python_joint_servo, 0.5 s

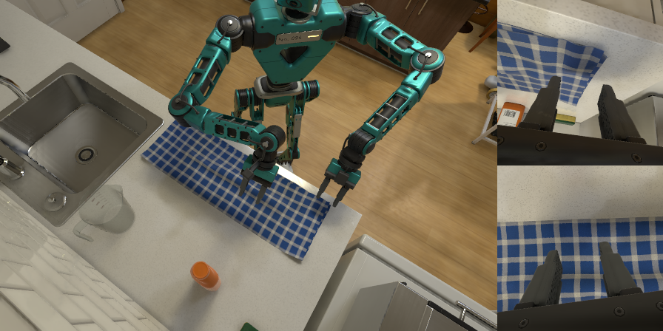R joints 75 39 -67 96 49 -104 -98, 556 -246 95, 38 -31 -87, -59 -81 3, 46. L joints 102 20 -117 83 -93 33 -150, 597 0 61, 46 -42 -78, 65 76 -2, 46. Torso joints 210. Camera 865 -345 933, -44 12 -89, 19 98 4
right.servo_j([1.304, 0.675, -1.178, 1.680, 0.854, -1.807, -1.707])
right.gripper.move(0.046)
left.servo_j([1.787, 0.345, -2.039, 1.454, -1.626, 0.584, -2.615])
left.gripper.move(0.046)
torso.move(0.210)

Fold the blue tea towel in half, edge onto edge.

right.servo_j([1.341, 0.343, -1.312, 1.251, 0.596, -1.590, -1.740])
left.servo_j([1.774, 0.347, -2.028, 1.434, -1.595, 0.586, -2.652])
